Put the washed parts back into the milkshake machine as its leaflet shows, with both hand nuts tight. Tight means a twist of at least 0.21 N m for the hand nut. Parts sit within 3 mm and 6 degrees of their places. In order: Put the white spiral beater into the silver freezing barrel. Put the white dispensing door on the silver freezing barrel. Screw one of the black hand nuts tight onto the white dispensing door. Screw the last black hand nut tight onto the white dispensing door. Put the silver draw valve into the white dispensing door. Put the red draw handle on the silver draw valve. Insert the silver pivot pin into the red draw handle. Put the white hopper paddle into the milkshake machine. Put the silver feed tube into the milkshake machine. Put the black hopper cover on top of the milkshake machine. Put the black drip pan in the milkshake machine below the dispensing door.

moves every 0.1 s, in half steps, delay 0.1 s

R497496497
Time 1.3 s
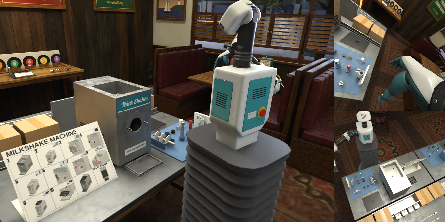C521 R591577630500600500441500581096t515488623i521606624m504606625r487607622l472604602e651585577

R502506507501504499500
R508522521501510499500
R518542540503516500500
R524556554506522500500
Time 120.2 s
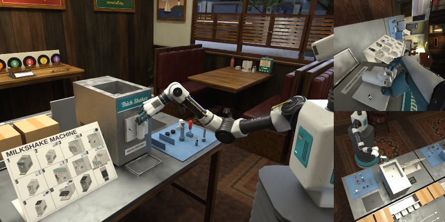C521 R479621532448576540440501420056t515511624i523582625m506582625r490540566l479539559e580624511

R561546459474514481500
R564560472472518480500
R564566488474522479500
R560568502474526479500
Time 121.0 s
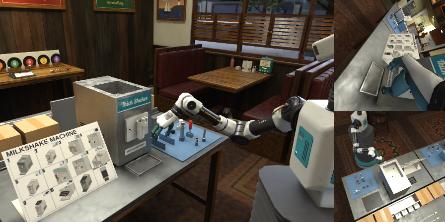C521 R502645529480596522419496441056t515511624i523582625m506582625r490540566l479539560e602630522

R541558557489536486500
R544552564491538485500
R544548572493540487500
R548542577494540488500
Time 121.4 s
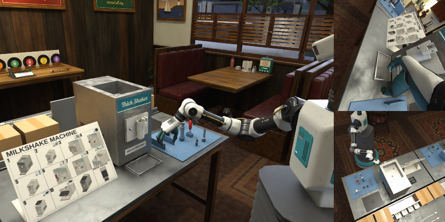C521 R510657540495598517407502463056t515511624i523582625m506582625r490540566l479539560e611628526

R549540586498540490500
R547536592499540492500
R548530593501542493500
R548522590501542496500
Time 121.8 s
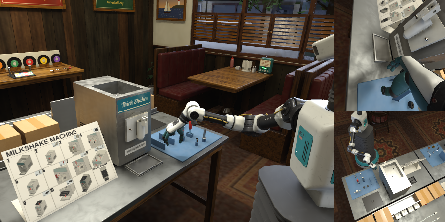C521 R519666558506599514401508490056t515511624i523582625m506582625r490540566l479539560e617624531

R548510587503542497500
R544498585503542497500
R537482571501540498500
R527470553499538502500
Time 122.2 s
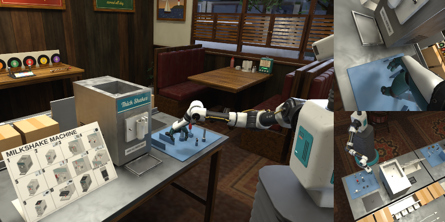C521 R528668575512599512402510518056t515511624i523582625m506582625r490540566l479539560e620618535

R509460520494532501500
R493458492492524501500
R490468481493512502500
R494484488
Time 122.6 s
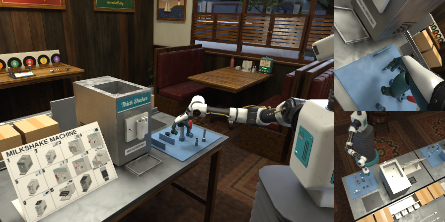C521 R529661579513599505408510537056t515511624i523582625m506582625r490540566l479539560e620615536

hold
hold
hold
Rt500499500i500501501m500499500
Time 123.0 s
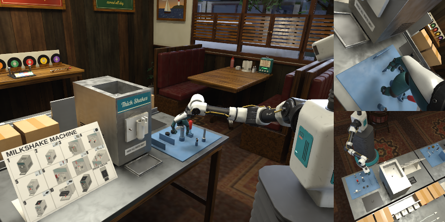C521 R529660578513599505408510537056t515511624i523582625m506582625r490540566l479539560e620615536

Rt500495501i499507502m499489497
Rt500486501i496515501m498474482
Rt500481499i494518498m499467464
Rt500483498i494515497m501475461
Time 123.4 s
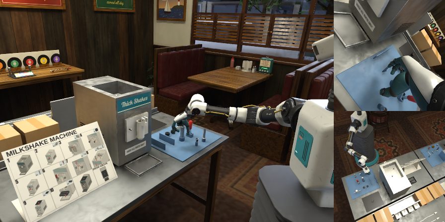C521 R529660578513599505408510537063t515498625i519598626m505555605r490540566l479539560e620615536

Ri496508498m501489473
hold
Ri499500500m500499494
Rm500500495
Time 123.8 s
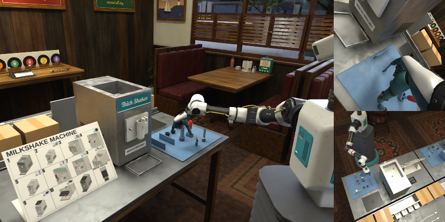C521 R529660578513599505408510537071t515488623i516606624m506544578r490540566l479539560e620615536

B502500500
B510498500
B521497500
B531495501
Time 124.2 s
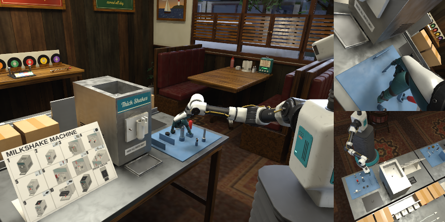C521 R526660579512599505408510537072t515488623i515606624m506544574r490540566l479539560e616615537

B539494501
B544493502
B546493501
B545493501
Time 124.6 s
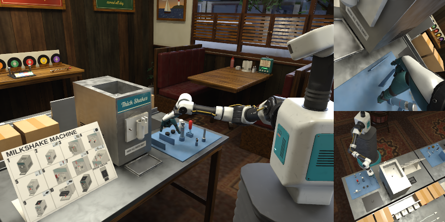C521 R507661582513599505408510537072t515488623i515606624m506544574r490540566l479539560e598615540

B541494501
B535495501
B526496501
B515498501
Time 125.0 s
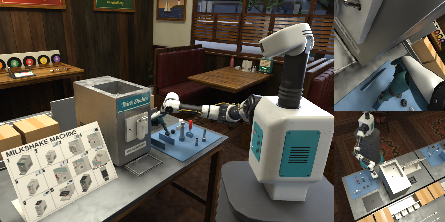C521 R491661584513599505408511537072t515488623i515606624m506544574r490540566l479539560e584615543

hold
hold
hold
hold
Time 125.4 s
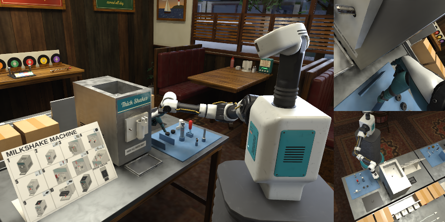C521 R491660584513599505407510536072t515488623i515606624m506544574r490540566l479539560e583615544

hold
hold
hold
hold
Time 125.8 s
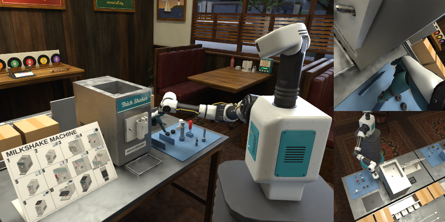C521 R490661584513599505407510536072t515488623i515606624m506544574r490540566l479539560e582615543

hold
R516502518501508498500t500510502i500490502
R530508543503518497500t500511502i500489502
R543516564504528495500t500514501i500487501
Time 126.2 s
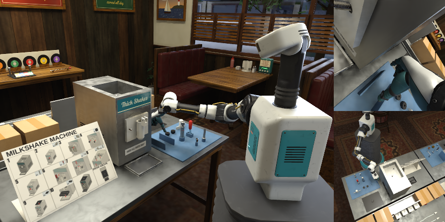C521 R493662588514599505410511541059t515496625i515597626m506544574r490540566l479539560e582615544

R548518571505534494500t500510500i500489500
R548520568507538495500t500509499i500490499
R544518562507540498500t500509500i500490500
R533514551509540502500t500510500i500495500
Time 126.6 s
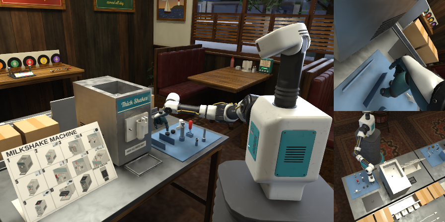C521 R502666602518598504423512562040t515508625i515583625m506544574r490540566l479539560e582616543

R524510540506538505500t500503500i500495500
R515508533506538508500t500502500i500496500
R513506531504538511500t500502500
R513506529503538513500
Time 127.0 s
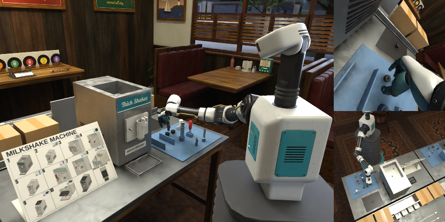C521 R505669610514599503441506581032t515513625i515578625m506544574r490540566l479539560e579619541

R517504530503536515500t500501500i500498500
R518504525500534516500t500507499i500492499m500500499r500500499l500500499
R521506525500532516500t500501500i499500500m500500501r500500501l501500500
R518504522500526513500m500500501
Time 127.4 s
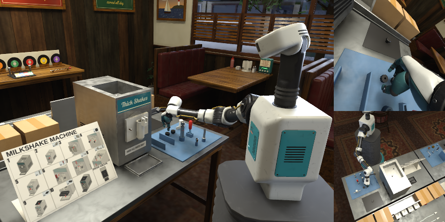C521 R508670616504600500461501592025t515518624i515573625m506544573r490540565l479539559e579619541

R517502517501518508500t500498500i500504500r500500501
R509498508501510506500
hold
R503496497
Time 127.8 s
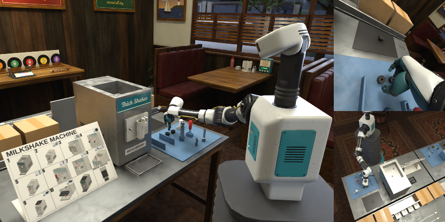C521 R509671618499600500469500595029t515516624i515577625m506544574r490540566l479539560e579619541

hold
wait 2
R501516498
R501536498498500499500
R501550496
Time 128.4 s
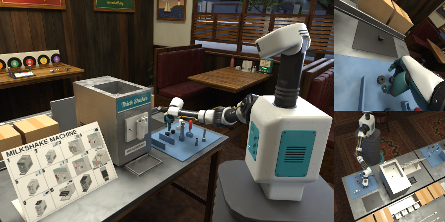C521 R509675619500600500469500595029t515516624i515577625m506544574r490540566l479539560e577621539

R501544496
R503540497
R501532498
R501518498
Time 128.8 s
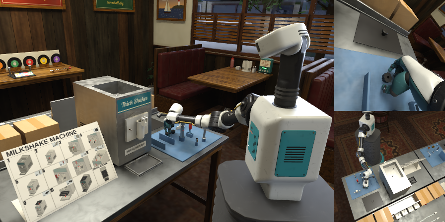C521 R509684619500600499469501595029t515516624i515577625m506544574r490540566l479539560e572625536

hold
hold
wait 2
Rt500506500i500496500
hold
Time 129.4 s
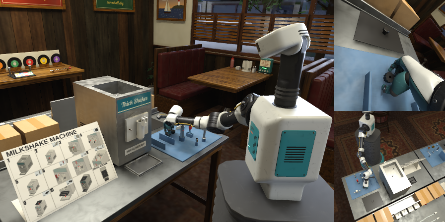C521 R509685619500600499469501595028t515517624i515576625m506544574r490540566l479539560e571625535

Ri500496500
Rt500504500i500496500
Rt500504500i500496500
Rt500504500i500496500
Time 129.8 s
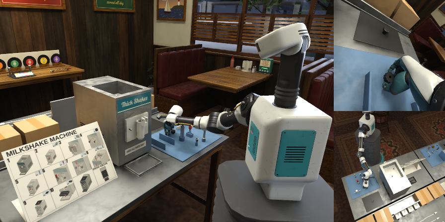C521 R509685619500600499469501595019t515524624i516571625m506544574r490540566l479539560e571625535

Rt500504500i500496500
Rt500504500i500496500
Rt500505499i500495499m500500499r500500499
Rt501515496i502485496m500500497r500500497l500500498
Rt502525491i503476491
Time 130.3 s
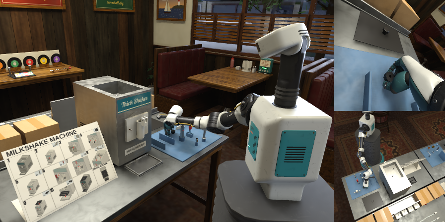C521 R509685619500600499469501595014t515527624i516569625m506544573r490540565l479539559e571625535

Rt503527490i504474490m500500497r500500497l500500497
Rt503527490i504473490m500500497r500500497
R501492496m500500497r500500497l501500498
R503474497m500500497r500500497l501501498
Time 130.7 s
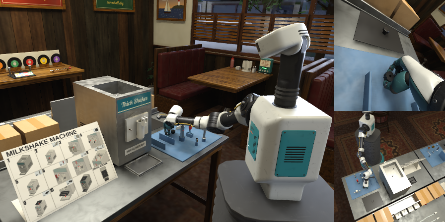C521 R509685619500600499469501595013t514528624i519568625m506544569r490540562l479539556e571625535

R500450500503500500500m500500497r500500497l500501498
R496424507508500499500
R490410510513502497500t505527490m500500497r500501497l500500498
R483396514517502496500
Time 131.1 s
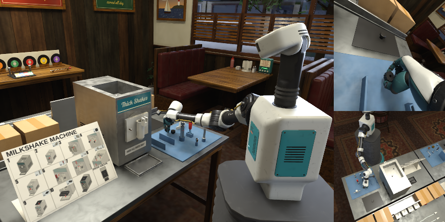C521 R508673621501600504470496595013t514528624i519568625m506544566r490540559l479540554e574622538

R478388518519504495500t506527490m501500497l500501498
R481382520521504497500
R484380516521506497500m500501498r499501499l500501499
R490380512523508498500
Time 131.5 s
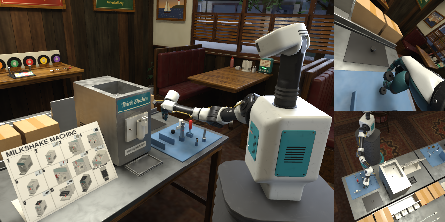C521 R504651625504598517472484595013t515528624i519568625m507544563r490541557l478541552e571617540

R492376509521510499500
R498372506523510501500t505527490r500501499
R504370501523512501500
R509370495524514502500
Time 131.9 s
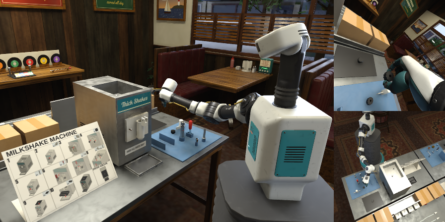C521 R503627628505595532479470593013t516528624i519568625m506545562r490542556l478542551e567612541

R512374489523514503500
R511380483525514505500
R511386478525516505500
R511384470525518508500
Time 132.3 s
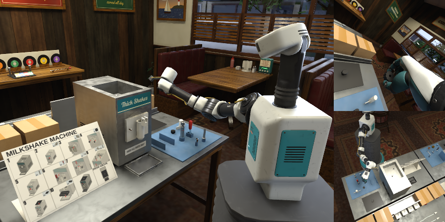C521 R505604626506589546489455589013t516528624i519568625m506545562r490542556l478542551e565609542

R515380463524520509500t506527490r500501500
R520380457525522513500
R522384451527522514500
R524394442527524517500
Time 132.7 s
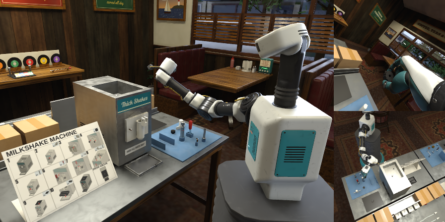C521 R508581619507580559506440580013t519528624i519568625m506545562r490543556l478542551e559607540

R519406433528524520500
R512414422528522523500
R502424413528520523500
R490444401529518524500
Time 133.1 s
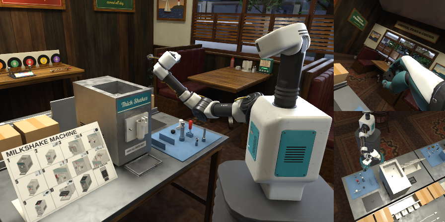C521 R511564605505569572526429566013t519528624i518568625m506545562r490543556l478542551e551608535

R478464391528514526500
R468484385528510526500
R459500386526504522500
R451518387526500519500
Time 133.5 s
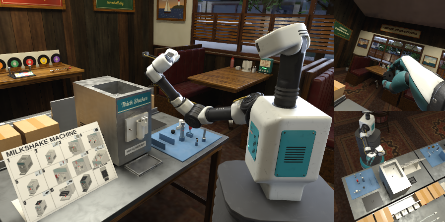C521 R505559584500555583543425550013t519528624i518568625m506545562r490543556l478542551e540615524

R445528390524496515500
R442538395522492511500
R441544399522488508500t502527490
R441550402522486505500
